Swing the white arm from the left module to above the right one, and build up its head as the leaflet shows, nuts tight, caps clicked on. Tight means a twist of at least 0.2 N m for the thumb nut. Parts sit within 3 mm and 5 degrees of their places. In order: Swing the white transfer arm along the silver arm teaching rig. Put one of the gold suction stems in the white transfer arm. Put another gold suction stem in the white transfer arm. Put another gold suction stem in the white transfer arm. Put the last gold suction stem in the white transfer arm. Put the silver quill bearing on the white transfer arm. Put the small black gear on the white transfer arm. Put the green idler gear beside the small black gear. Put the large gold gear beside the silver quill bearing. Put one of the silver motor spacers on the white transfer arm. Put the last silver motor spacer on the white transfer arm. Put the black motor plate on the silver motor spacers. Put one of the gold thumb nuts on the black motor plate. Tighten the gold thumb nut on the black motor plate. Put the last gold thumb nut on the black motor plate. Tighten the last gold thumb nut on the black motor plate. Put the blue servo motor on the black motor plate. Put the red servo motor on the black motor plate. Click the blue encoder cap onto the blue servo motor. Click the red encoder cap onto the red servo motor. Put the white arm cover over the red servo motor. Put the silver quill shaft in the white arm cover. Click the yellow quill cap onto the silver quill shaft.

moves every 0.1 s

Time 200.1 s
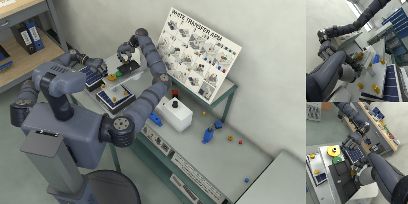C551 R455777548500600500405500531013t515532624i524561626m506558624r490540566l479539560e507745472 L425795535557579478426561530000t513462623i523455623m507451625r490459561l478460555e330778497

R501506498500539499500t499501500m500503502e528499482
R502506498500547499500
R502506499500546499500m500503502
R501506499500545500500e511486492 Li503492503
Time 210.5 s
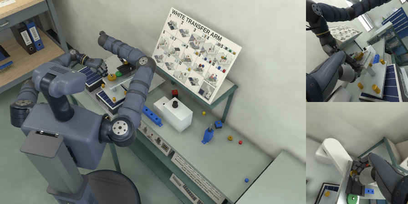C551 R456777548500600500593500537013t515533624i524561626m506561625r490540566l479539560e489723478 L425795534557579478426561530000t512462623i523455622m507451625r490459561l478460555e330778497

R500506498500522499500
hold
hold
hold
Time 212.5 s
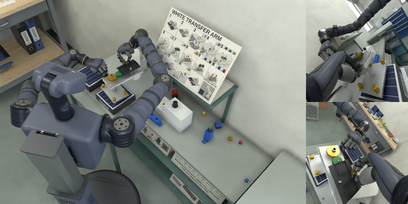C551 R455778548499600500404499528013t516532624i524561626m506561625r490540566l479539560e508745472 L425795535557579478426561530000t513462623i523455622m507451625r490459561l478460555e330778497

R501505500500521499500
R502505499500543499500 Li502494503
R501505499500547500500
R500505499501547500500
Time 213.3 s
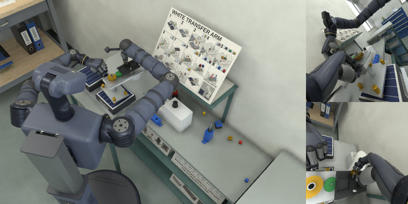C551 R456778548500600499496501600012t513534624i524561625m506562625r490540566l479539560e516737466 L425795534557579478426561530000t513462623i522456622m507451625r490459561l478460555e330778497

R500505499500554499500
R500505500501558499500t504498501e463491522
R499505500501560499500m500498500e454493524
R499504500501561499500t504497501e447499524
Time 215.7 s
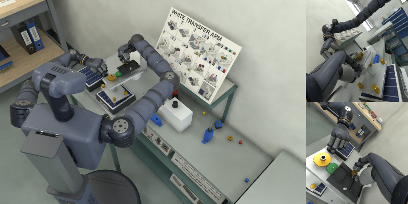C551 R456778548500600500433500574013t515534624i524561626m506562626r490540566l479539560e516735466 L425795534557579478426561530000t513462623i522456622m507451625r490459561l478460555e330778497

R502505500500543500500m500501501
R501505499500542500500t501499501e497476498
R500504499500542500500e489475503
R500504499500545499500t504498501i500500499m500499499e482478508
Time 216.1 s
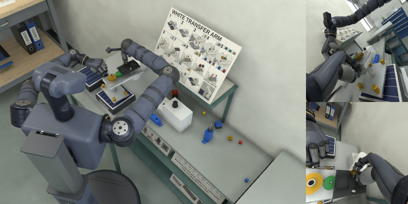C551 R456778548500600499489501599012t512535624i524561626m506562626r490540566l479539560e515725465 L425795534557579478426561530000t513462623i522456622m507451625r490459561l478460555e330778497

R499505499500550499500e473483514
R499504499501555499500t505496501e464487519
R499504499501559499500t506496502i499499500e455491522
R499504500501560499500t507495502m500499500e449499524
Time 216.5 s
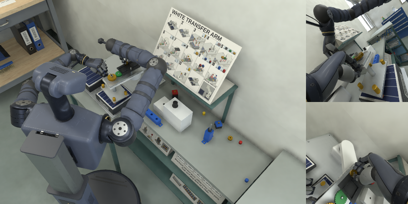C551 R456778548499600499565501576011t512535624i524561625m506561625r490540566l479539560e501719472 L425795534557580478426561530000t512462623i522456622m507451625r490459561l478460555e330778497

R499504500501561499500t507495502e445506523
R499504500501552499500t507494502e451509518
R499504499501529499500t506494502
Rt506494502 Li503493503
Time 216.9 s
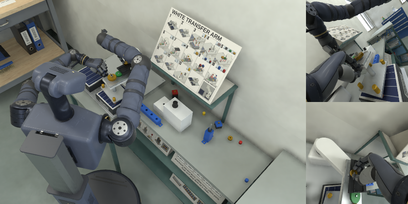C551 R456778548499600500596501527011t515535624i523560625m506562626r490540566l479539560e484721479 L425795534557579478426561530000t513462623i522455623m507451625r490459561l478460555e330778497

hold
Ri501501500
R499503501500492499500t505486501i501508501m500505500
R500500502500472499500t505482501i501512501m500508500
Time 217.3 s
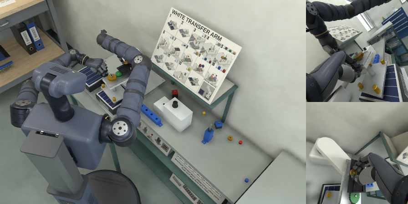C551 R455778548500600499593500537022t519528625i524565626m506564625r490540566l479539560e485721479 L425795535557579478426561530000t513462623i523455623m507451625r490459561l478460555e330778497

R501498501501455500500t503482500i500509500m500509499 Lt500497499
R502496499501448500500t497497499i500503499e547492480
R501498498501447500500t495505499i500499500m500501500e545497479
R500499499500447501500
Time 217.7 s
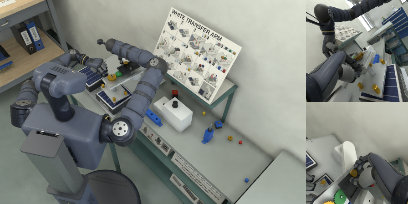C551 R455778548501600499542500591034t516521625i524570625m506571625r490540566l479539560e502718472 L425795535557579478426561530000t512462623i523455623m507451625r490459561l478460555e330778497

R501500500500448501500
R501499499501451501500t499502500e532514483
R501499499501453501500 Li502493502
R501499499501455501500
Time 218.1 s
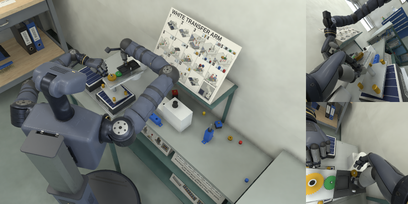C551 R456778548501600499472501596031t515524624i524569626m506570625r490540566l479539560e515724465 L425795535557579478426561530000t512462623i523455622m507451625r490459561l478460555e330778497

R501500500501457501500
R501500500500458501500
R501502500500458501500e493534510
R501505500501460500500e487539514
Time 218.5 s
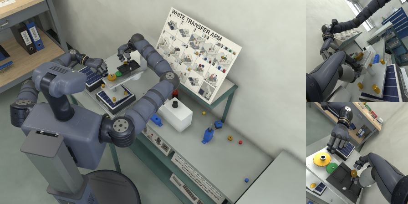C551 R456778548500600500422500562030t515524624i524569626m506570625r490540566l479539560e516736466 L425795535557579478426561530000t512462623i523455622m507451625r490459561l478460555e330778497

R501506499501475500500e488529509 Lt501497499i502494503
R501503499500491500500t500504500i500494500m500496500e494514504
Rt500505500m500495500 Lt501497500
R501500499t500505500i500493500m500495500
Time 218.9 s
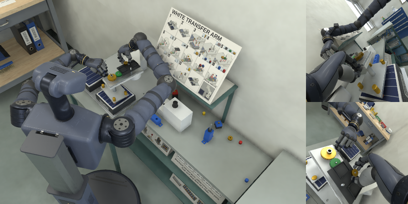C551 R456779548500600500413500550023t515527625i524564626m506566625r490540566l479539560e513744469 L425795535557579478426561530000t512462623i522455622m507451625r490459561l478460555e330778497

Rt500499500i500493500m500495500
Ri499498500m500495500 Lt501496499
Rt500502499i499497499m500499500
Rt501518496i498491497m500495498r500500499l500500499
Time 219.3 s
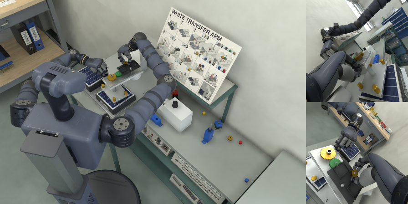C551 R456779548500600500413500550022t515526625i524562626m506563626r490540566l479539560e513744469 L425795535557579478426561530000t513462624i523455623m507451625r490459561l478460555e330778497

Rt503530490i498485495m499489495r500500497l500500497
R501500499500503500500t503530489i498485494m499488494l501500497
R500503499500518500500t502529489i497483494m499488494r500500497
R500505500500534500500t503532487i496481493m500486493r500500497l501501497
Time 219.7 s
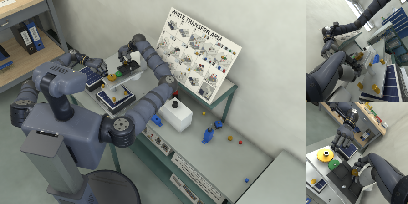C551 R456780548500600500424501565017t513529624i525560626m505562624r490540563l479539557e515743468 L425795535557579478426561530000t512462624i523455623m507451625r490459561l478460555e330778497

R501505499501542500500t505534486
R501505500501544500500t508537483i496481492m500484492r500500497l500500498
R502504500500544500500t511537483m499483492r500500497l500500498
R502504500499544500500l500500498e491485506 Lt501497499
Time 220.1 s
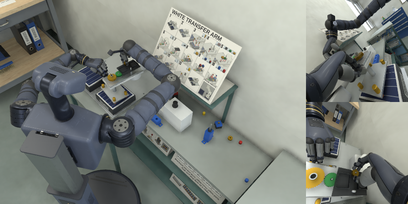C551 R455780548500600500477500597015t508530623i526558625m507563625r490540559l479540553e518738465 L425795534557579478426561530000t512462624i522455622m507451625r490459561l478460555e330778497

R501504500500544500500t514536483m498481491r500501497l500501498
R501503500500541499500t511528490i496487495m499485494r500501499
R502499500500522499500t505510498i498496499m500495498r500500501l500500501
R502495500500501499500t501499500i500501500m501500500
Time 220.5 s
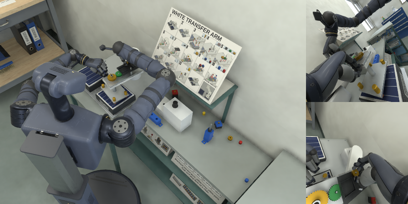C551 R455780548500600501518499598016t506530623i526558625m506564625r490541558l479540553e512734469 L425795535557579478426561530000t513462624i523455623m507451625r490459561l478460555e330778497

R502495500499494500500t502497500i500503500m501502499
R502495500500492500500t502497500i500503500m500502499
R501497499500477500500t501496500i500504500m500504500
R500497498499460500500t504495501i499509500m500504501r500500502l501499502e516502488
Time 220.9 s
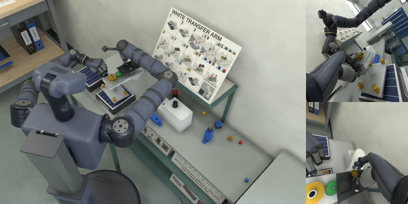C551 R455778548500600500492500600024t508526623i526563625m507567625r490540559l479540553e514735467 L425795535557579478426561530000t513462624i523455623m507451625r490459561l478460555e330778497

R501497499500454500500t505497501i498507500r500500504l501498503
R501498500500455501500t505499501r500500504
R501501500500456501500t503500500r500500504l500500502
R500503500500456501500t502500500l500500502e492516508
